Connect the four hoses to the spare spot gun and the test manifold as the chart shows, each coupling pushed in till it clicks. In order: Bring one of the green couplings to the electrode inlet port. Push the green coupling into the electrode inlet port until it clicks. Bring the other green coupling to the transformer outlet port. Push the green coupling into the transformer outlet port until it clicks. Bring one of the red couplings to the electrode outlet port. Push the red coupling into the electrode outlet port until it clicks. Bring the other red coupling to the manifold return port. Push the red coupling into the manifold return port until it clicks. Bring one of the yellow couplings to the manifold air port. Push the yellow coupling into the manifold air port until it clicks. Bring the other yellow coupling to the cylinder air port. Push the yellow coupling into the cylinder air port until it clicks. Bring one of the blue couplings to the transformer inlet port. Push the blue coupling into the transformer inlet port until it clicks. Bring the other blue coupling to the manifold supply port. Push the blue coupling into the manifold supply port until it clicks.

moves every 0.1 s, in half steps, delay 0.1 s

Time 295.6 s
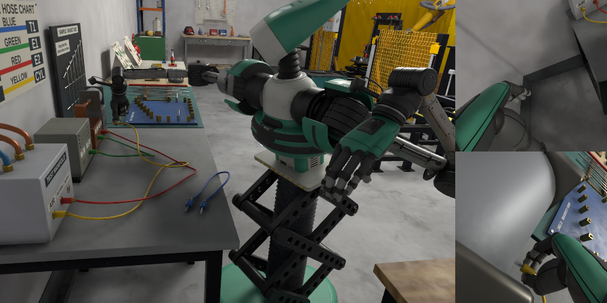C522 R381615606501597475478525594010t515533625i523558625m505557625r490543556l478542550e471557607 L560570393500600500585500552096t515512623i521394624m504394625r487393622l472396602e640578425

R497500500
R494500500
R494500500
R494500500
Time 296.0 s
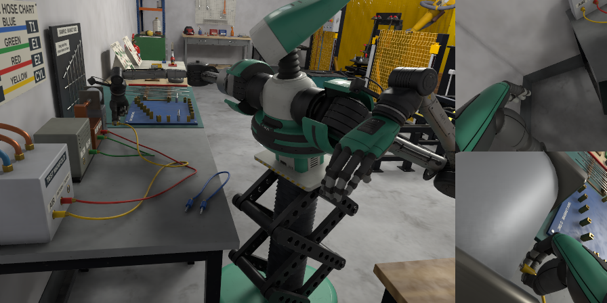C522 R380615606500597475479525595010t515533625i523558625m505557625r490543556l478542550e470557606 L560570393500600500585500552096t515512623i521394624m504394625r487393622l472396602e640578425

R493500498
R493498498
R494498500
R494498500
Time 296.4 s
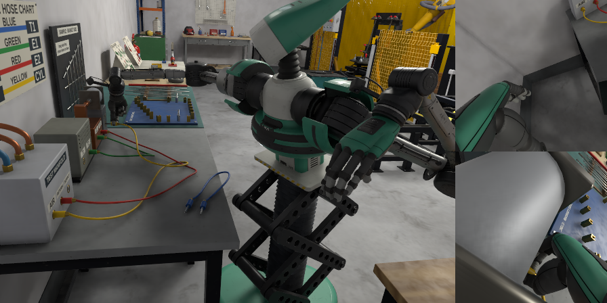C522 R378615606500597475479525595010t515533625i523558625m505557625r490543556l478542550e469557604 L560570393500600500585500552096t515512623i521394624m504394625r487393622l472396602e640578425

R493500498
R493500498
R494498500
R493498498
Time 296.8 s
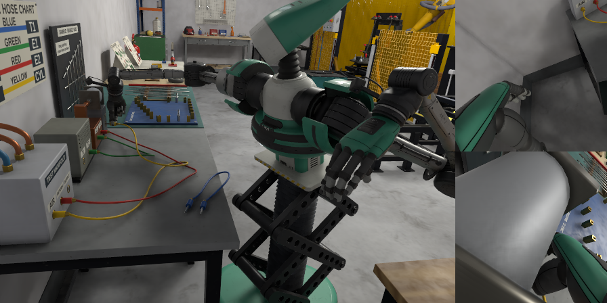C522 R377615606500597475479525595010t515533625i523558625m505557625r490543556l478542550e468557603 L560570393500600500585500552096t515512623i521394624m504394625r487393622l472396602e640578425

R493498498
R500500500
hold
hold
